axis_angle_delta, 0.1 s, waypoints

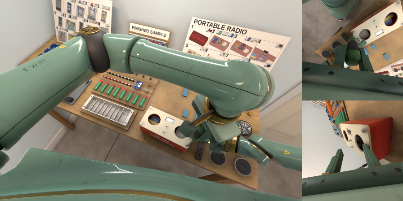R 320 -109 104, 27 87 -42, -13 -40 -91, 49. L 272 -103 245, 1 0 -100, 89 46 1, 29. Base. Camera 108 12 637, 52 9 -85, 17 -98 0

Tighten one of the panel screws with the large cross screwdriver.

right position: 0.0 -0.1 -0.3; rotation: -0.32 0.59 -0.74 0.5; gripper: 5.0
left position: 0.0 0.0 0.1; rotation: 0.00 0.00 1.00 26.0; gripper: 1.9
base: 0.0 0.0 0.0
